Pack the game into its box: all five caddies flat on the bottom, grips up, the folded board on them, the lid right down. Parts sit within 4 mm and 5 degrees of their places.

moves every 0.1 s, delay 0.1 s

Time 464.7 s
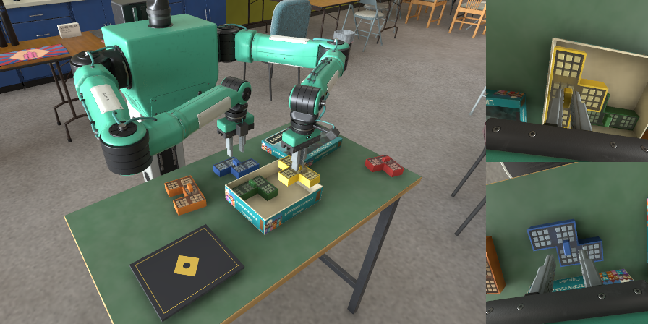C536 R494651476499600500581501559035e435597405 L540645447500600500421500439011e576589533

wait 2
L499499500
hold
L499499500
L499499500
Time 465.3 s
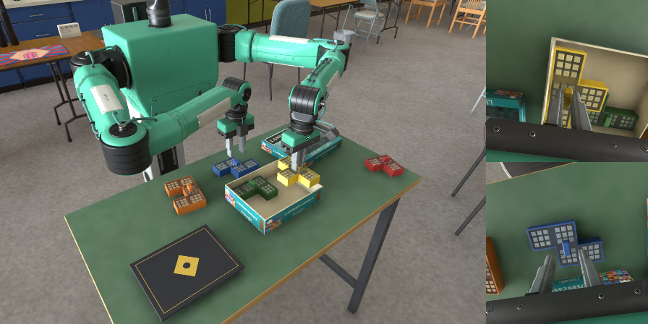C536 R494651476499600500581501559035e435598405 L540645447500600500421500439011e576589533

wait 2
L499503500
L500508500
L500510501
L501508501
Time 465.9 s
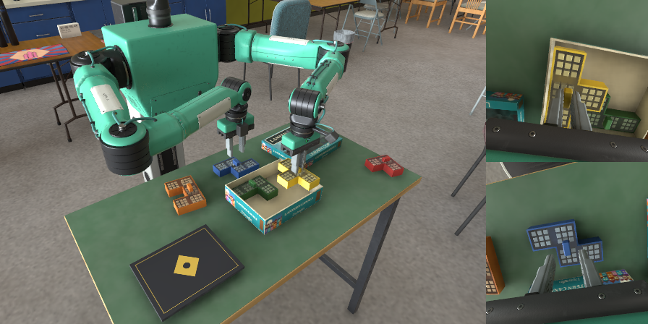C536 R494651476499600500581501559035e435598405 L540647447500600500421500439011e576590533

L503507500
L506507499
L506508499
L504508500
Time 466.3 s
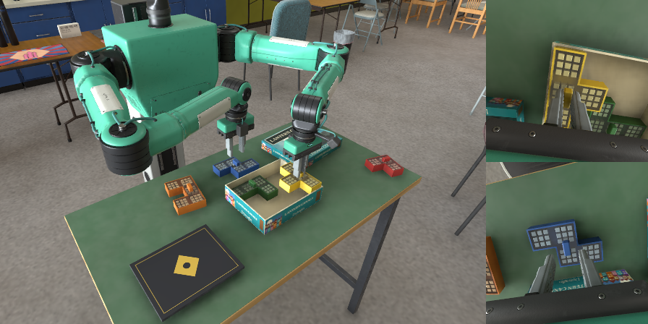C536 R494651476499600500581501559035e435598405 L543651447500600500421500439011e576592534

L502510500
L501512500
L501513499
L501513500
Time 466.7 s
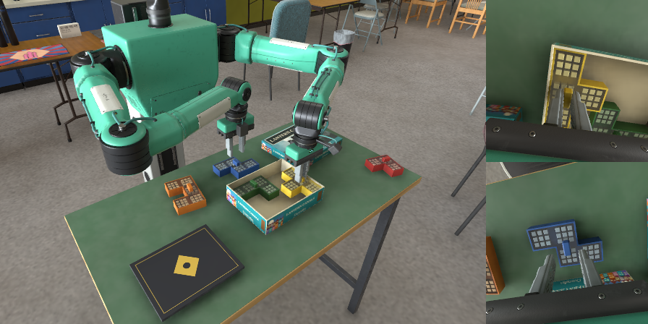C536 R494651476499600500581501559035e435598405 L544655447500600500421500439011e576595534

L500511500
L500508500
hold
hold
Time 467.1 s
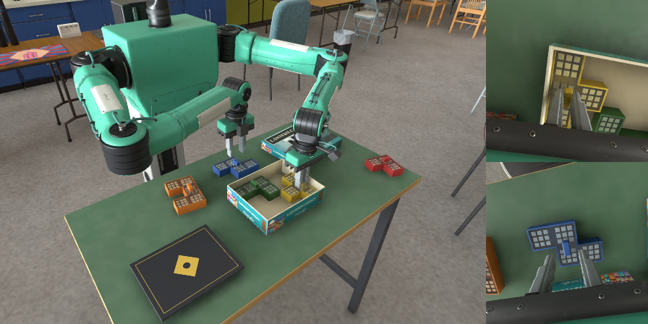C536 R494651476499600500581501559035e435598405 L544660446500600500421500439011e576597534

R499500500
hold
L499501501500500500514
L499501501500500500510
hold
